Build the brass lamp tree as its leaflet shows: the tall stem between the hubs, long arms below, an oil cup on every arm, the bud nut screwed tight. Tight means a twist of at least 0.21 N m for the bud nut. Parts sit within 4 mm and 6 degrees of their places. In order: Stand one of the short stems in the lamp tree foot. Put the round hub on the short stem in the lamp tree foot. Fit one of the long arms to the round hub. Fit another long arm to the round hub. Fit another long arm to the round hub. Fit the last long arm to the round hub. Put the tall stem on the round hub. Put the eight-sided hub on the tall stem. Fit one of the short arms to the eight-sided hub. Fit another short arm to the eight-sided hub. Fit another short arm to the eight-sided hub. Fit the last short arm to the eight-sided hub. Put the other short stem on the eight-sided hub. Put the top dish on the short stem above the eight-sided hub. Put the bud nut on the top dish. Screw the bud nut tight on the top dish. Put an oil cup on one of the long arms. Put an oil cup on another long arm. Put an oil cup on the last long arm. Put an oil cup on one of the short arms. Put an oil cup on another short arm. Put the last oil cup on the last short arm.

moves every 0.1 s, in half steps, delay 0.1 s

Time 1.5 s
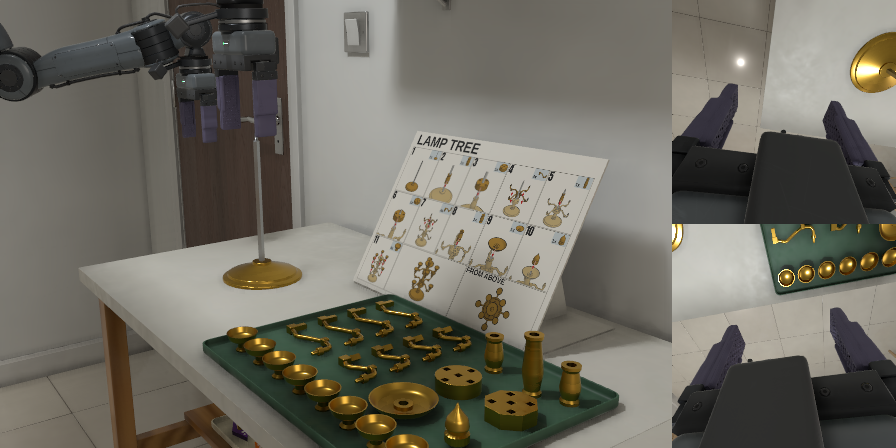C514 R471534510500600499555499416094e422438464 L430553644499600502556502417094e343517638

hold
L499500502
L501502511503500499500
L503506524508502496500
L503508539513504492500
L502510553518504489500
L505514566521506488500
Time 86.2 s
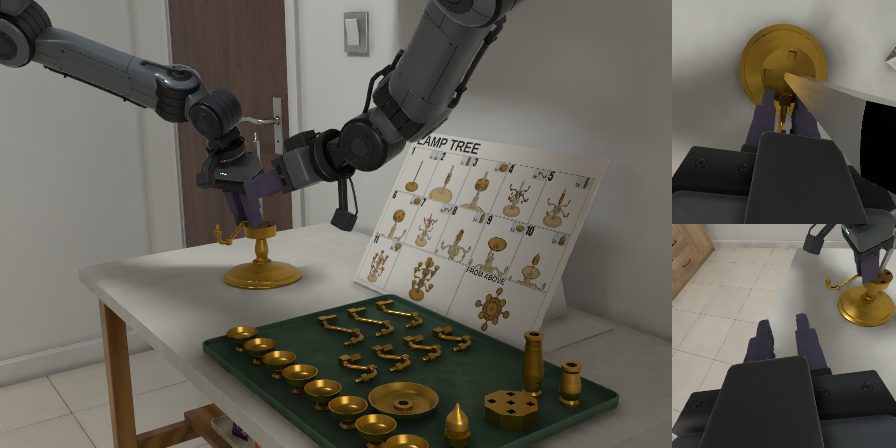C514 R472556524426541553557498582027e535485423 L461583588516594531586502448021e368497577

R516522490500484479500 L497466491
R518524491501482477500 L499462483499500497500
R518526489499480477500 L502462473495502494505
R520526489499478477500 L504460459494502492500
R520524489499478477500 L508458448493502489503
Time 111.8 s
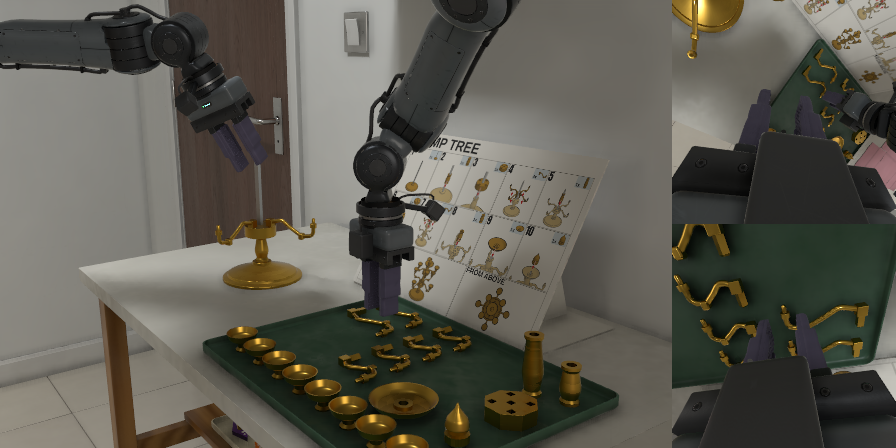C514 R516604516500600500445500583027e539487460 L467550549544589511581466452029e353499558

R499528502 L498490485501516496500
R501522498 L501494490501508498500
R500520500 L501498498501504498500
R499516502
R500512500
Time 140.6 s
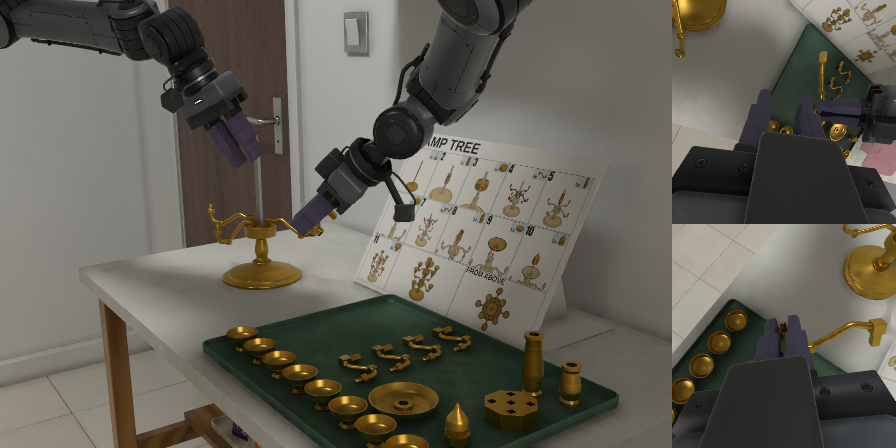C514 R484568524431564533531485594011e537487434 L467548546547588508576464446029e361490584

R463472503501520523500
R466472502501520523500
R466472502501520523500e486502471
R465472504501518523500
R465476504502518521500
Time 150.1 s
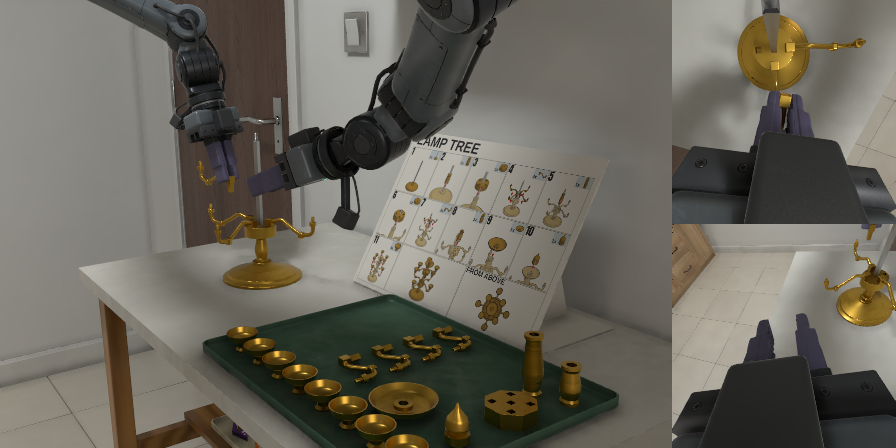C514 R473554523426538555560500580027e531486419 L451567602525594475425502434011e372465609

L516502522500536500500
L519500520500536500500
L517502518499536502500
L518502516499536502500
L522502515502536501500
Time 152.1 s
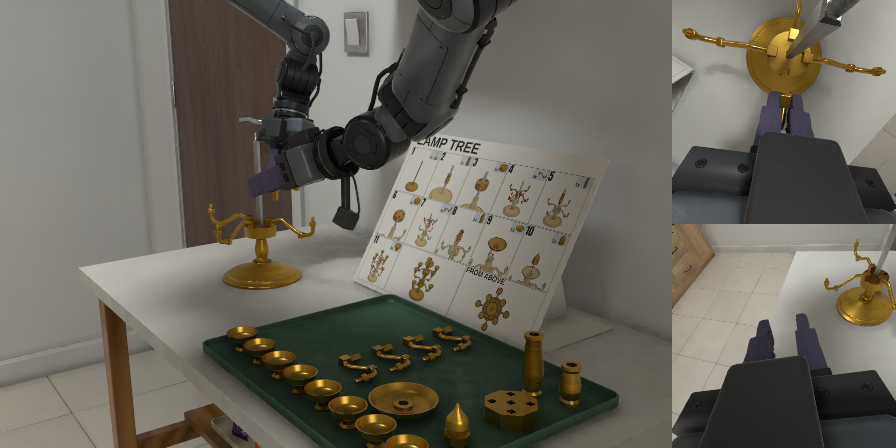C514 R473554523426538555560500580027e531486419 L471574603483593469415502552011e432465597

L486530477
L490524484
L494518492
L499510497
hold
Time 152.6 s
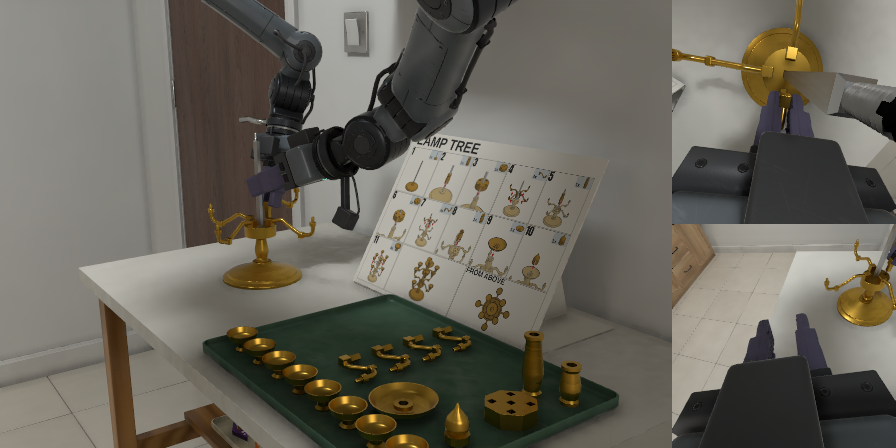C514 R473554523426538555560500580027e531486419 L468580599483593468414502552011e431468596

hold
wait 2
L498502499
L496504499
L498504499
L500504500
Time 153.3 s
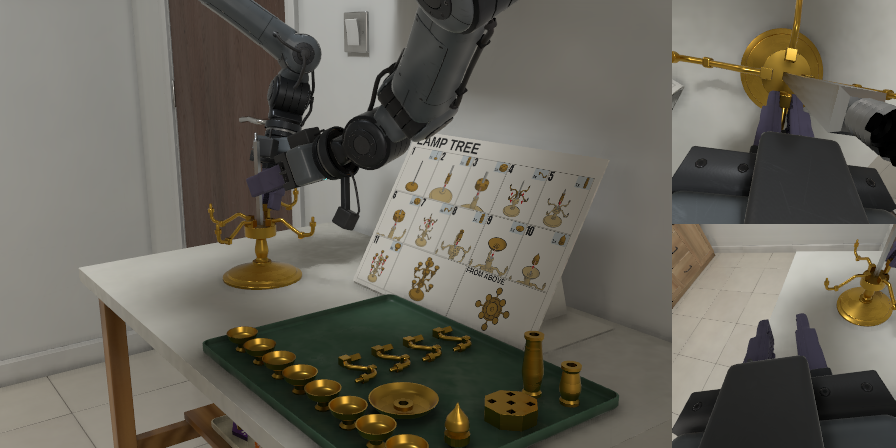C514 R473554523426538555560500580027e531486419 L468580599483593468414502552011e430468596

L500504500
L500504500
L499504502
L499504502
L500504500
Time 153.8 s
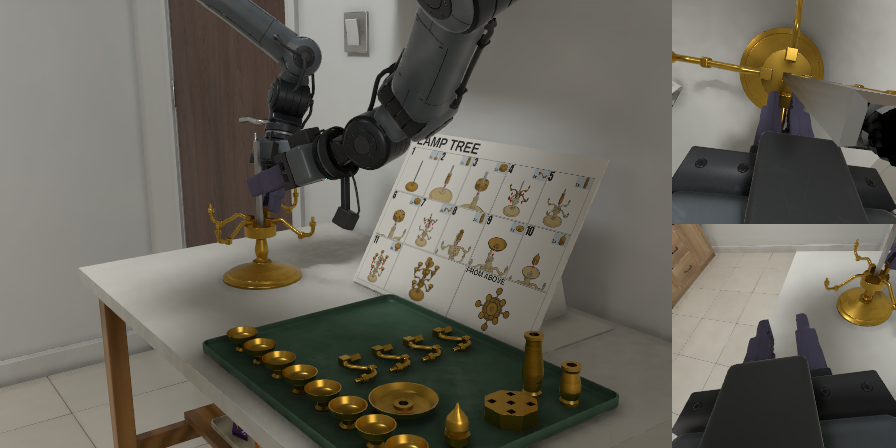C514 R473554523426538555560500580027e531486419 L468581599483593468414502552011e431469595

L500504500
L500504500
L500504500
L500504500
L500504500
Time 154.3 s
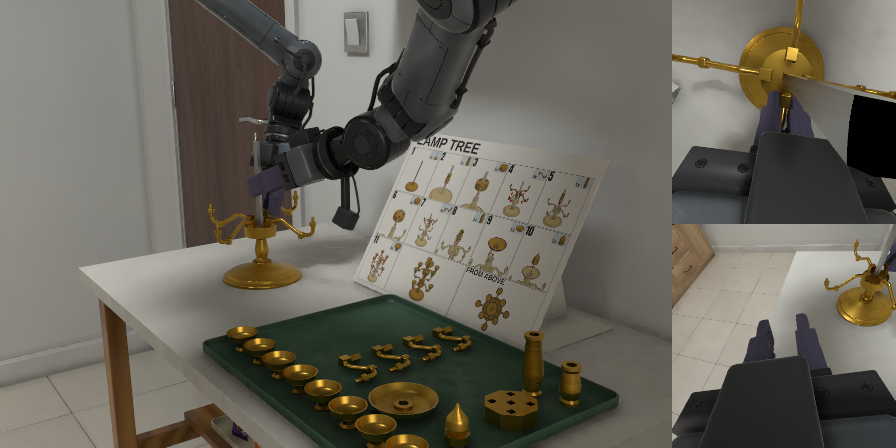C514 R473554523426538555560500580027e531486419 L468583599483593468415502552011e432470594

L500504500
L502504501
L502504501
L500504500
L500504500
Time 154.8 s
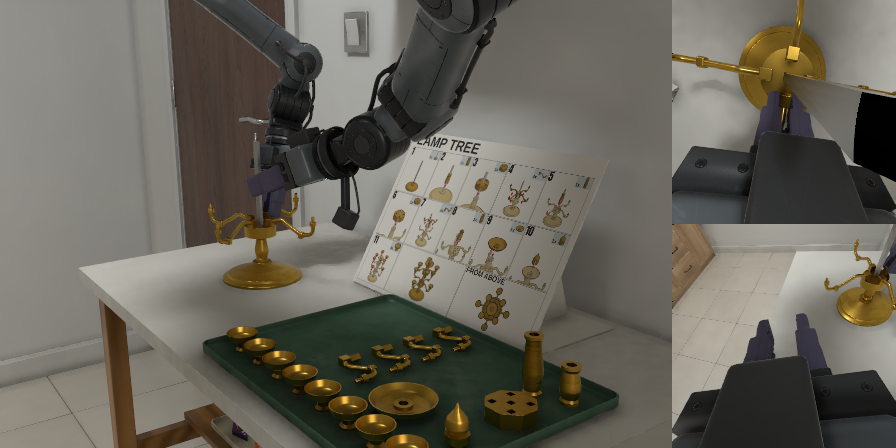C514 R473554523426538555560500580027e531486419 L468584599483593468414502552011e433471592

L500504500
L500504500
L500504500
L500504500
L500504500
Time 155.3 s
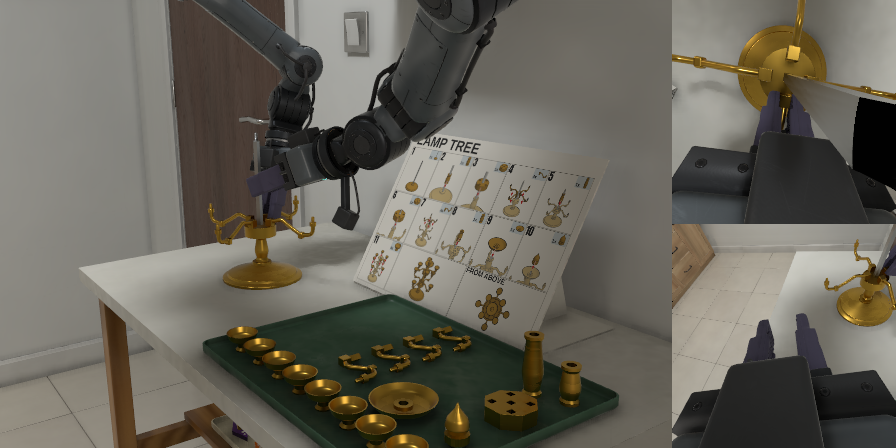C514 R473554523426538555560500580027e531486419 L468585599483593469415502552011e434472591

L499504502
L500504500
L500506500
L500500500
hold
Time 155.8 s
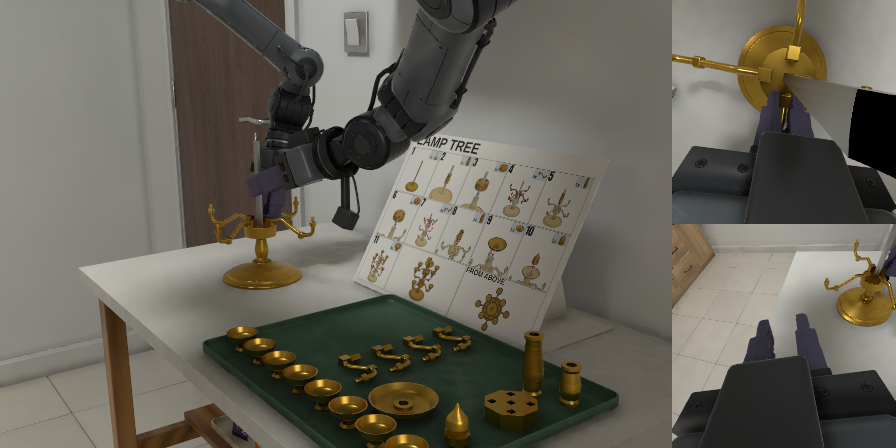C514 R473554523426538555560500580027e531486419 L468585599483593468415502552011e435472590

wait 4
L500500500500500500514
L500500500500500500510
hold
hold
hold
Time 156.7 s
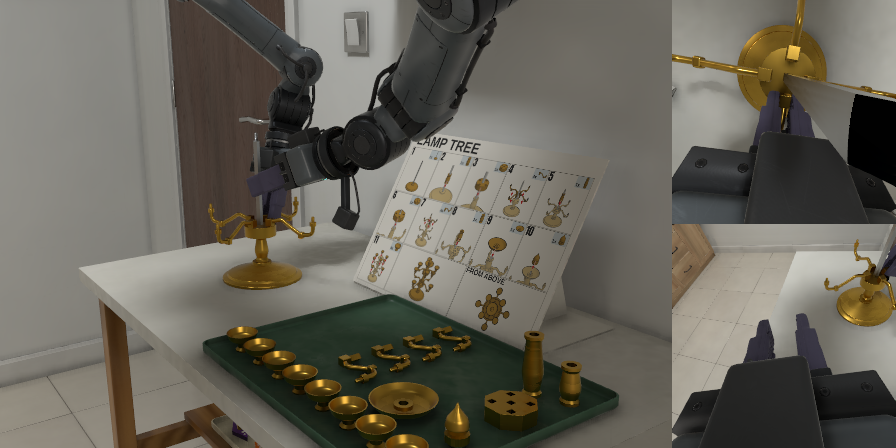C514 R473554523426538555560500580027e531486419 L468585599483593468415502552025e435472591

hold
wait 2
R502500501
R505500497500502500504 L501496503
R514504494498508499500 L501488503
R527508487494514498503 L503480503
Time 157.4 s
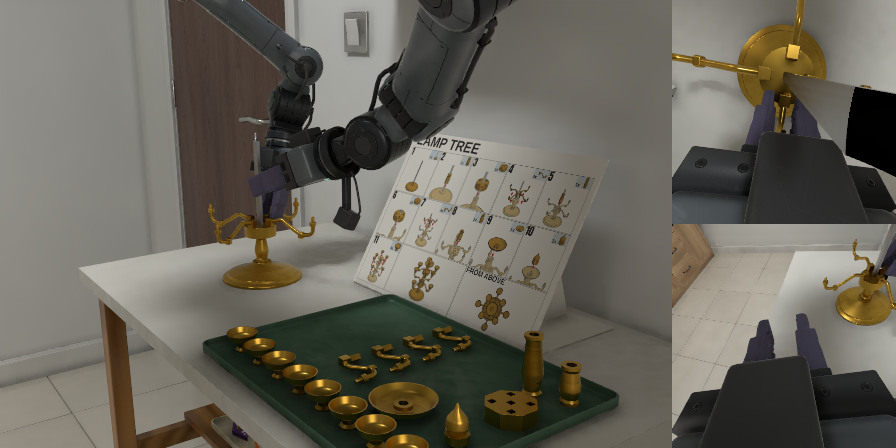C514 R474554522427538556561500579027e531486419 L468585599483593468415502552021e435472591

R541510483493520496500 L502472507
R551512478493524496500 L504466508500498500500
R556514475492526498500 L500464513500492500500
R560516475490528497503 L495466515500486500500
R560516475491528495500 L490470518500480500500
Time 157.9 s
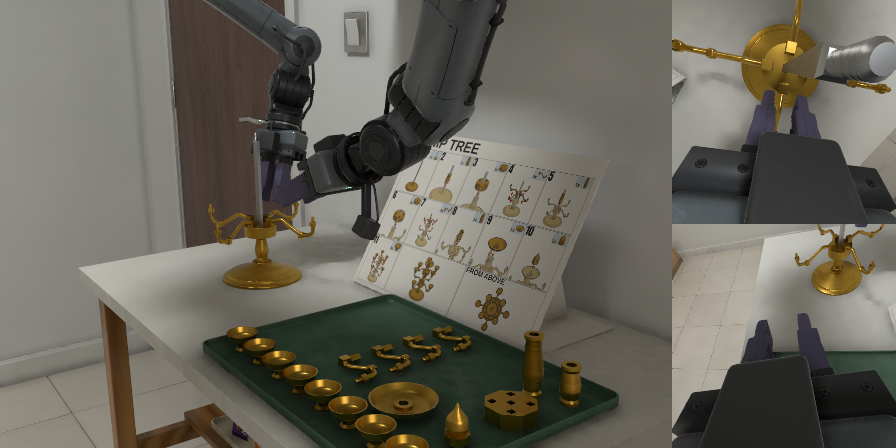C514 R487558517441545567576503565030e530480409 L469576602484593468412502548021e430467598

R559514472491528495505 L489472522500474500500
R559514472493530496500 L487476521501472498500
R561516473493530496500 L485476521501470498500
R561516473490528497500 L483476520500468500500
R561516473491528495504 L485476522500470500500
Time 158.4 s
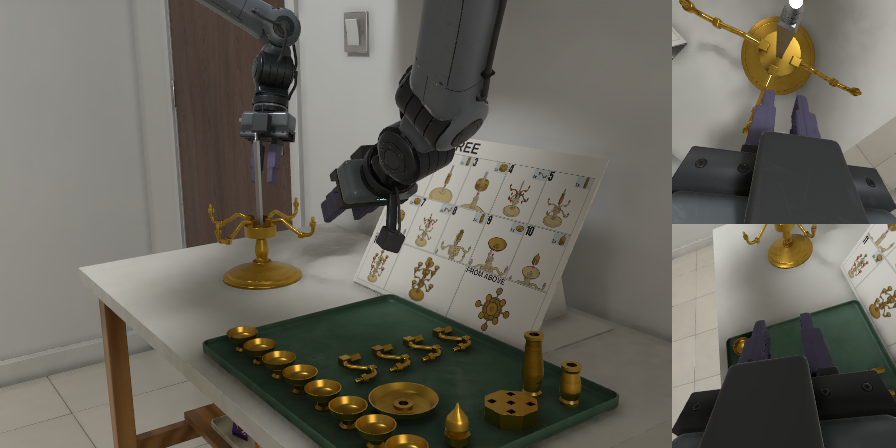C514 R505562508463553576591504541035e529472400 L465569607494594466403502524021e417463606

R561516473491528495500 L485478521500470500500
R559518472491530495500 L483480516498470499500
R559516472491530495500 L481484507497470497500
R560514468490528497503 L479486502495470496500
R562514469491528495500 L476490497492470498500
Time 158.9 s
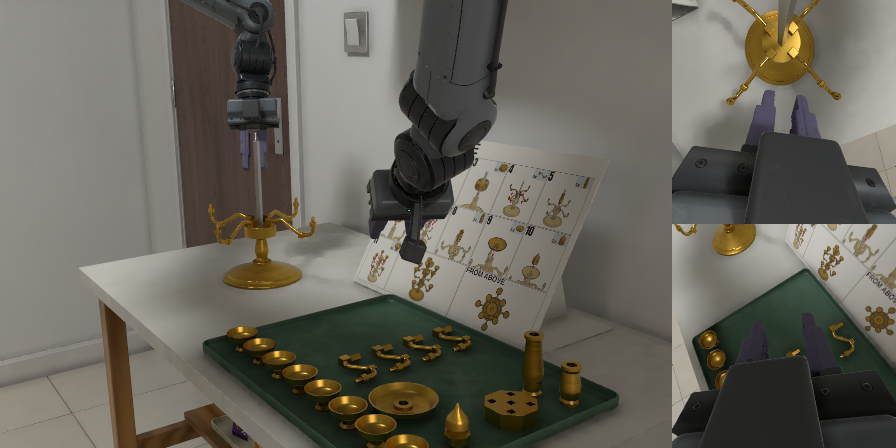C514 R524567499489562578599503511042e528466394 L460563612506593464400503491021e399461612

R562514469491528495500 L477490493492470498500
R558516468490528497500 L475490492492470498500
R559516466492528498500 L475490494492472498500
R560518462492528498500 L475490494493472496500
R560520456492526500505 L477490493493470496500
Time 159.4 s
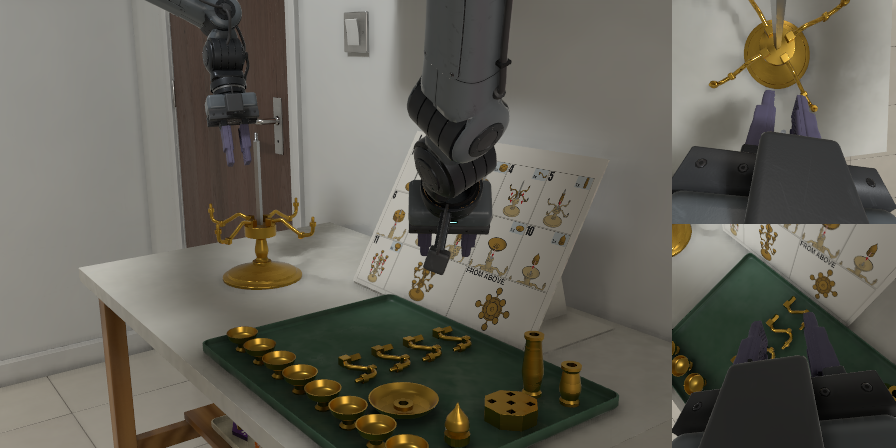C514 R539571490509568573599501487042e527464392 L454560610518591462406504466021e386462612

R561518452493524502500 L477492493492470498500
R562516450493524502500 L476490495492470498500
R561518452492524500500 L475490494493470496500
R556522455494524500497 L475492494493472496500
R548522460495520503500e501504503 L475492494493472496500
